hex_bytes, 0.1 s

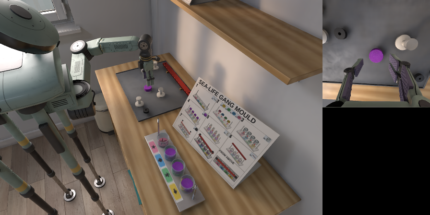R -90 770 988, 0 100 0, 47 0 -88, 68. Base. Camera 853, -1 72 70, 100 1 0

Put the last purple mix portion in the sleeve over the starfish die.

7FC80286A8008008007A7800800800
